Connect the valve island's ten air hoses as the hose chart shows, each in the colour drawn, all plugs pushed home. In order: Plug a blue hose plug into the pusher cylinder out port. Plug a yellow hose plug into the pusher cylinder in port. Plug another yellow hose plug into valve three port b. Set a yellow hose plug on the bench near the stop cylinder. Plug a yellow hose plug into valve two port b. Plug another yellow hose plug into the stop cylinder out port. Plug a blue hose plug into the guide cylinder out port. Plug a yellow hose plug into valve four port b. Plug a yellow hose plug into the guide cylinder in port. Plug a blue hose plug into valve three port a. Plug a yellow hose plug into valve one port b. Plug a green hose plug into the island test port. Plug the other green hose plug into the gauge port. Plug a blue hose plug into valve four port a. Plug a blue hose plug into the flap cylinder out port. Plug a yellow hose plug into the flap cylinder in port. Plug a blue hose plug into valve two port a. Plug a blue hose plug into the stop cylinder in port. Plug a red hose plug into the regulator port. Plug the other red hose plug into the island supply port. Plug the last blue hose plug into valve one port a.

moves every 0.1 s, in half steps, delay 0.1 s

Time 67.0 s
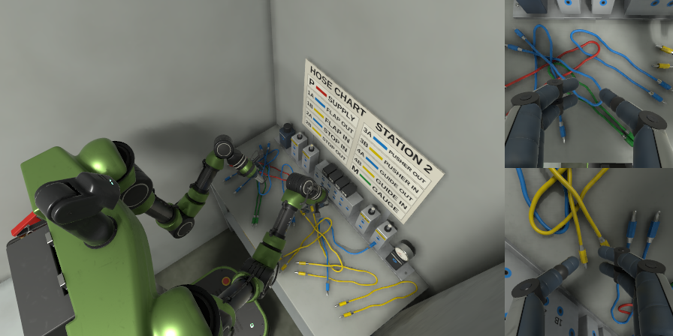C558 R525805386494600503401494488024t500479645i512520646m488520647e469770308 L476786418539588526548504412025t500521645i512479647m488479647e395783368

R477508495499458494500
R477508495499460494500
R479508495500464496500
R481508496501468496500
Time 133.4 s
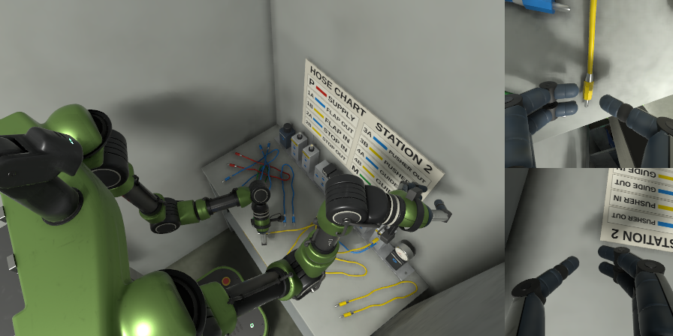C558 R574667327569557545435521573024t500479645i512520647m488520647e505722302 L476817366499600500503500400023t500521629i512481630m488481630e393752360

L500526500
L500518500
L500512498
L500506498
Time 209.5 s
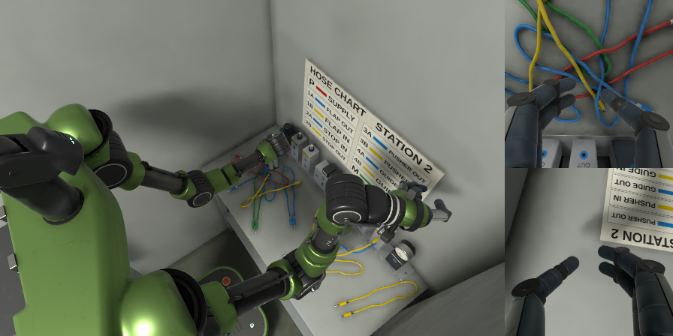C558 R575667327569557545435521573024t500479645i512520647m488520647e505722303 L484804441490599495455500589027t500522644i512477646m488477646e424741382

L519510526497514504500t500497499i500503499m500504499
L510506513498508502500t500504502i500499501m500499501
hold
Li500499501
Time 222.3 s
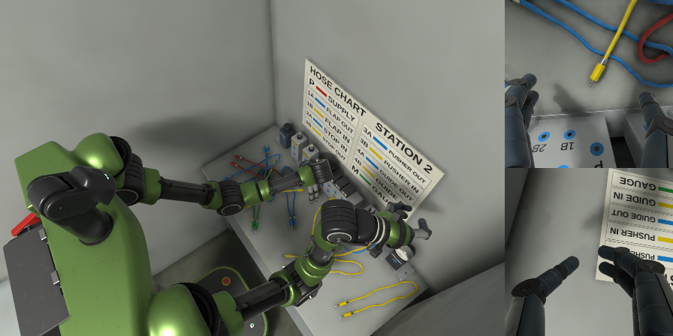C558 R575693327568557545435521573024t500479645i512520647m488520647e505748302 L522809413495600498463500593122t500571646i512432647m488431647e448753375

L484502502500522498500t500490499i500511500m500510499
L482504500500528498500t500489499i500512500m500510499
L482504500500528500500t500489500i500512500m500511500
L482508500500528500500t500488500i500512500m500512500
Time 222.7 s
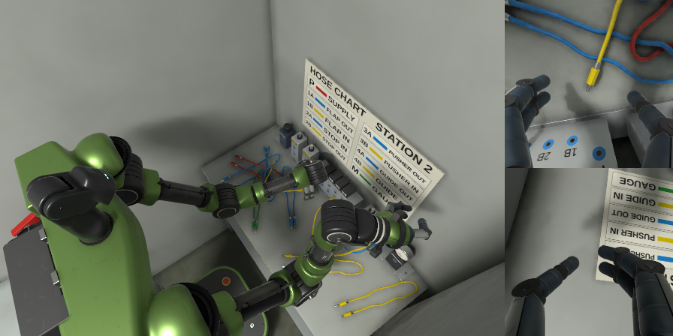C558 R574693327568557545435521573024t500479645i512520647m488520647e505748302 L520810414495600499476500597093t500556645i512447647m488445647e443757374

L482512502500528500500t500487496i500512494m500512497
L482520502500526498500t500488492i500512490m500512493
L484526502500522498500t500487486i500513485m500513487
L488530501500516500500t500488488i500511489m500512487
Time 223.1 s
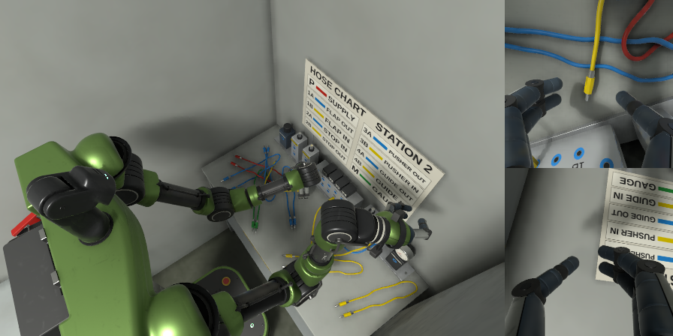C558 R574693327568557545435521573024t500479645i512520647m488520647e505748302 L517813414495600499493500600062t500541640i512463640m488460642e438761373

L494530499500508500500t500489492i500510494m500511491
L498524498t500489496i500510498m500510496
L498516498t500491498i500506499m500509498
L498508498t500494499i500506499m500506499
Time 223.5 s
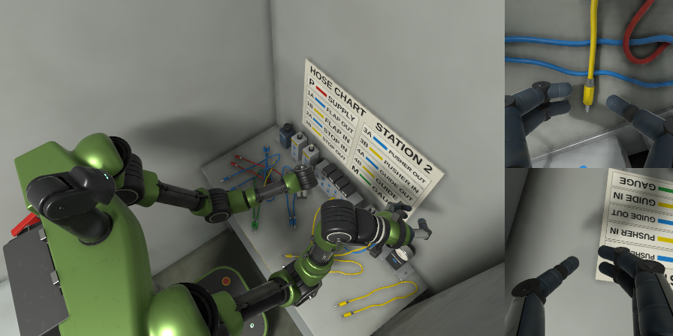C558 R574693327569557545435521573024t500479645i512520647m488520647e505748302 L516818414495600500498500600035t500527630i512475631m488474631e436763373

Lt500499499i500501499m500501499
Lt500497499i500503499m500502499
Lt500499500i500501500m500501500
Lt500497499i500502499m500503499
L498500500t500498501i500502501m500502501
L500506500t500499500i500501500m500501500
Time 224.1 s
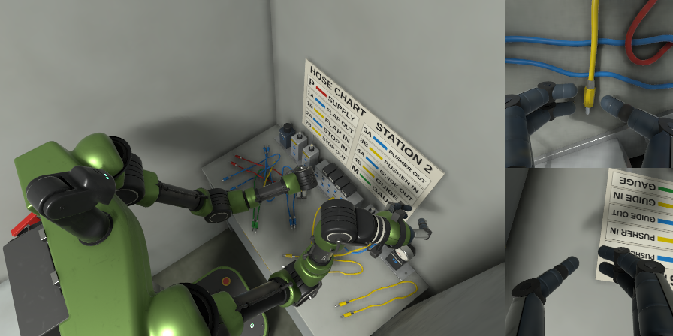C558 R574693327569557545435521573024t500479645i512520647m488520647e505748302 L516819414495600500498500600025t500522629i512479630m488479630e435763373

L500512500t500497499i500502500m500502500
L500514500t500499500i500501500m500501500
L500512500t500498499i500502499m500502499
Lt500500501i500501500m500501500
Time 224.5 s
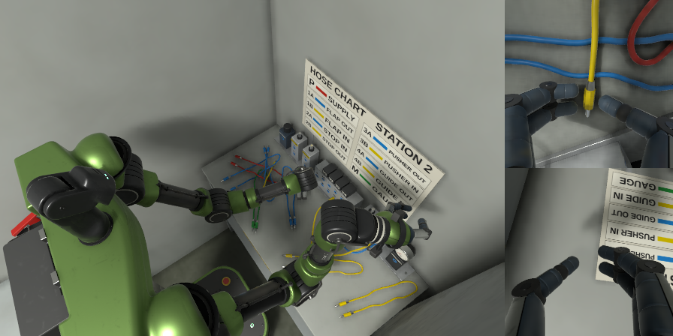C558 R574693327568557545435521573024t500479645i512520647m488520647e505748302 L516820414495600500498500600021t500519628i512481630m488481630e436762373

L498502500t500501501
Li500500501m500500501
Lt500497501i500503501m500503501
Lt500496500i500504500m500504500
Lt500496500i500505500m500505500
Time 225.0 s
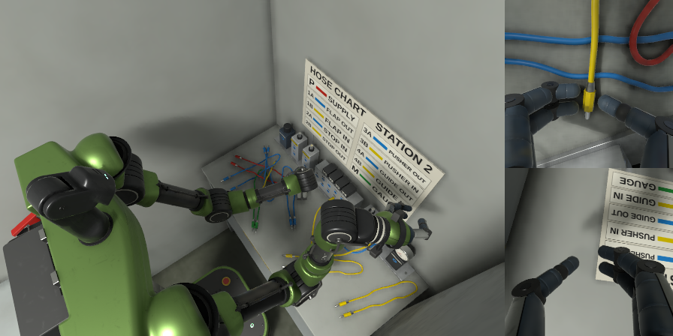C558 R574693327569557545435521573024t500479645i512520647m488520647e505748302 L517821414495600500498500600018t500518629i512483631m488482631e436762373

Lt500495500i500505500m500505500
Li500505500m500505500
Lt500498501i500502500m500505500
Lt500500499i500501499m500501499
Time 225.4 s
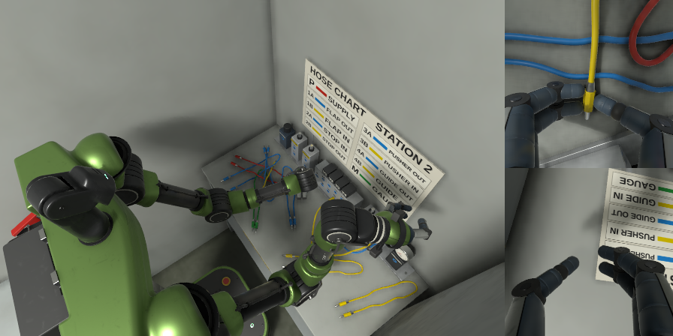C558 R574693327569557545435521573024t500479645i512520647m488520647e505748302 L517821414495600500498500600009t500514629i512487631m488487631e436762373

Lt500497498i500502498m500502498
Lt500495496i500504497m500503497
Lt500495497
hold
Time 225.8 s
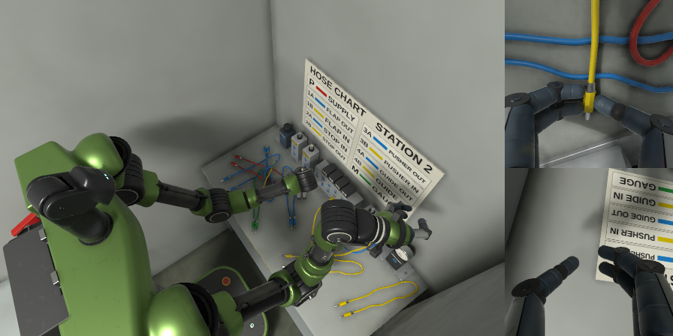C558 R575693327568557545435521573024t500479645i512520647m488520647e505748302 L517822414495600500498500600009t500513628i512488630m488488630e436762373

hold
L498496500
L498494500
L498490500
L498486500
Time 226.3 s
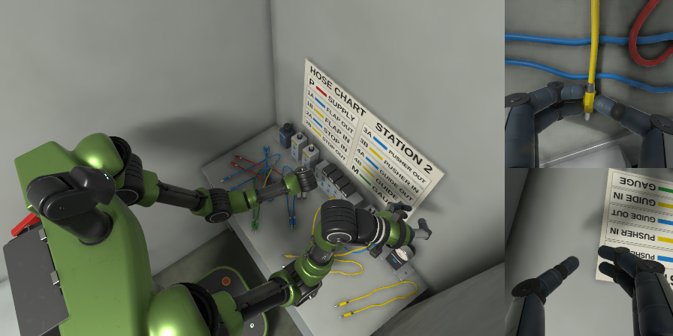C558 R574693327569557545435521573024t500479645i512520647m488520647e505748302 L516821414495600500498500600008t500513628i512488630m488488630e436762373

L498484500
L498482500
hold
hold
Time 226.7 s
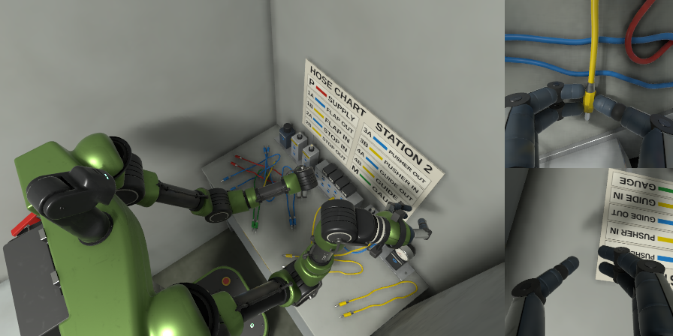C558 R574693327569557545435521573024t500479645i512520647m488520647e505748302 L516819414495600500498500600008t500513628i512488630m488488630e436762373

hold
L503492496496496499500
L509488493490492497500
L515480488483488496500
L520478485477484495500
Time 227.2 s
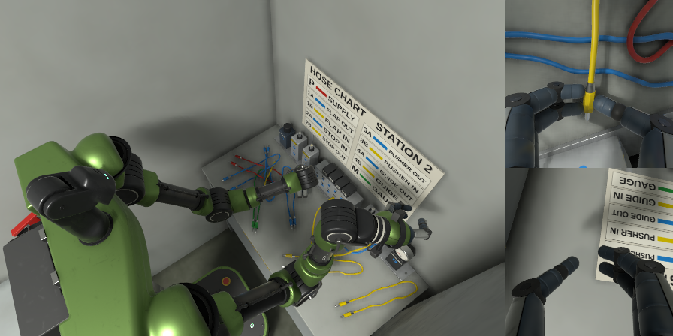C558 R574693327569557545435521573024t500479645i512520647m488520647e505748302 L517817414496600497496503600008t500513628i512488630m488488630e437762373

L524478481475478493500
L528480480475476491500
L532486478477474491500
L533488478477474491500
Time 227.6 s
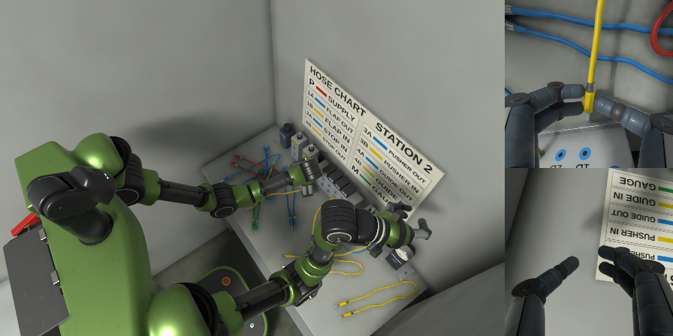C558 R575693327569557545435521573024t500479645i512520647m488520647e505748302 L522814410501598483484517597008t500513628i512488630m488488630e441758376

L533490476478472489500
L533490474480470488500
L535492473485470490500
L537492473487470490500
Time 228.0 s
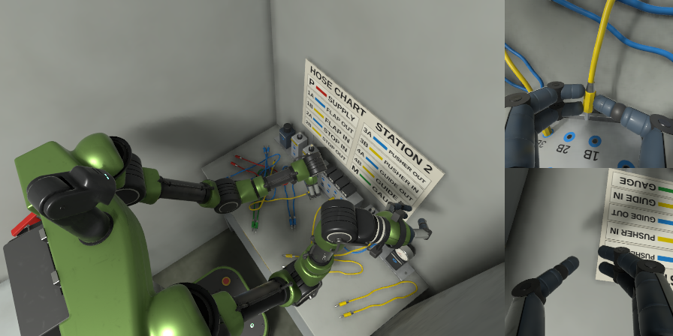C558 R574693327568557545435521573024t500479645i512520647m488520647e505748302 L529812405513594470467533588008t500513628i512488630m488488630e446754379

L533496478489472491500
L528496482491476493500
L521496487493482495500
L513498490496486497500
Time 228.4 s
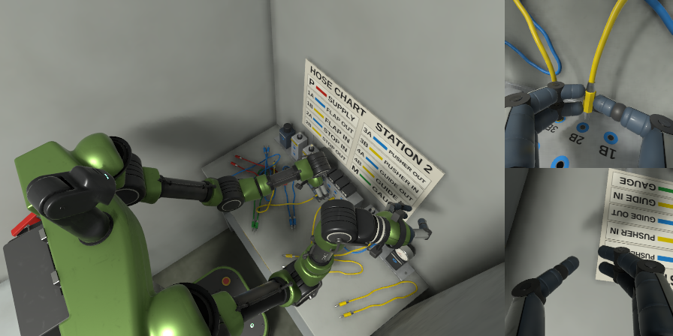C558 R574693327569557545435521573024t500479645i512520647m488520647e505748302 L535812401522592467456540580008t500513628i512488630m488488630e448752379

L507496493
hold
hold
hold
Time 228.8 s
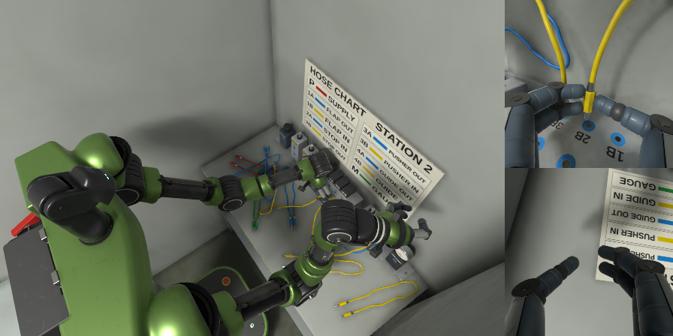C558 R574693327569557545435521573024t500479645i512520647m488520647e505748302 L538811400526591466452542577008t500513628i512488630m488487630e449751379

hold
hold
hold
hold
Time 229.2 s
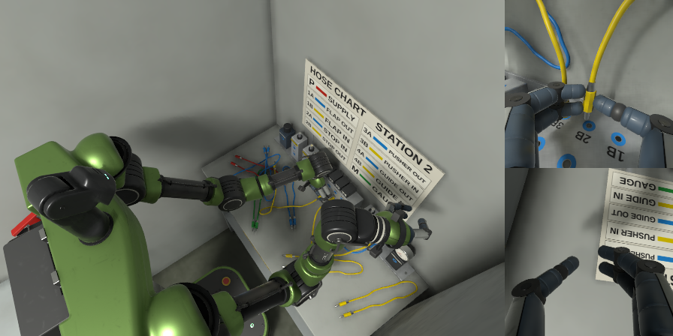C558 R574693327569557545435521573024t500479645i512520647m488520647e505748302 L538811400526591466452542577008t500513628i512488630m488487630e449751379

hold
hold
hold
hold
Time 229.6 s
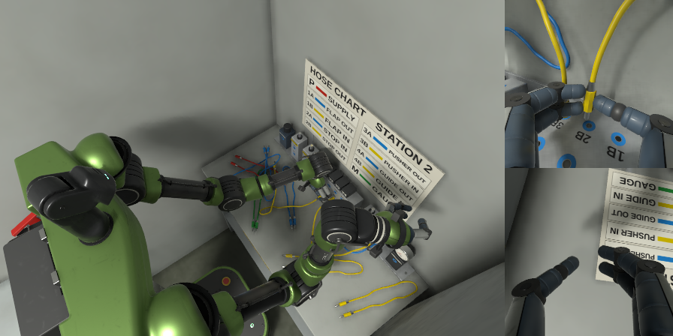C558 R574693327568557545435521573024t500479645i512520647m488520647e505748302 L538811400526591466452542577008t500513628i512488630m488487630e449751379

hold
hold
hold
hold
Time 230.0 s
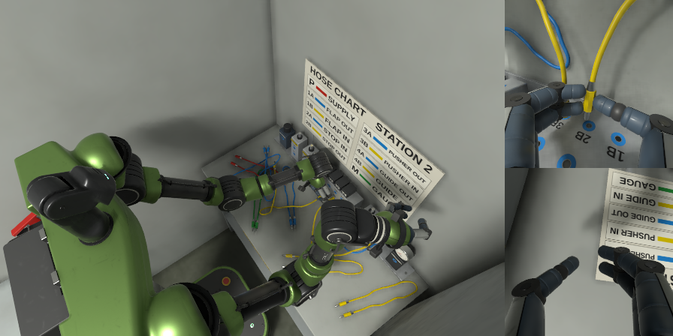C558 R574693327568557545435521573024t500479645i512520647m488520647e505748302 L538811400526591466452542577008t500513628i512488630m488488630e449751379

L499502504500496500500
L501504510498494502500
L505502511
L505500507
